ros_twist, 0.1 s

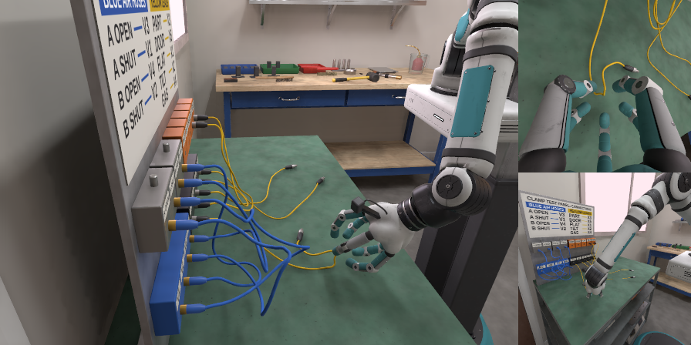R 451 430 63, 57 -35 -74, -69 -69 -21, 50, tips 0 -33 146, 32 -10 147, 19 26 146, -19 27 147, -31 -10 147. Base. Camera 638 1001 520, 1 -90 -45, -100 -1 1

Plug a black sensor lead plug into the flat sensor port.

twist: {linear: {x: 0.024, y: -0.081, z: 0.052}, angular: {x: 0.01, y: 0.00, z: -0.33}}
gripper: {position: 0.050}
thumb: {thumb_x: 0.000, thumb_y: 0.000, thumb_z: 0.000}
index: {index_x: 0.000, index_y: 0.000, index_z: 0.000}
middle: {middle_x: 0.000, middle_y: 0.000, middle_z: 0.000}
ring: {ring_x: 0.000, ring_y: 0.000, ring_z: 0.000}
little: {little_x: 0.000, little_y: 0.000, little_z: 0.000}
cmd_vel: {linear: {x: 0.000, y: 0.000}, angular: {z: 0.00}}
